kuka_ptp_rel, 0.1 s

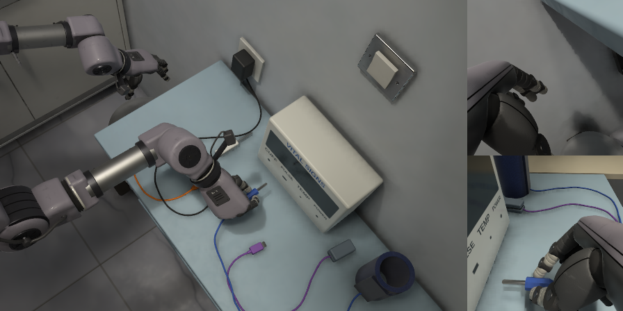R joints 18 9 72 -31 -70 120, 580 -452 872, 56 -3 -83, -21 -97 -11, 3, tips 16 32 124, 21 56 126, 5 45 63, -12 43 55, -28 40 51. L joints 30 -16 40 153 36 -160, 594 -13 734, 0 0 -100, -100 0 0, 96, tips 15 12 123, 26 -105 124, 5 -106 125, -16 -106 122, -40 -102 103. Torso joints 516. Camera 270 -651 1855, 31 27 -91, 79 -61 9

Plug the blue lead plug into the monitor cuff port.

R: PTP_REL {A1 0.81, A2 -0.54, A3 -0.90, A4 -0.60, A5 0.03, A6 0.13}
R: GRIP(0.0)
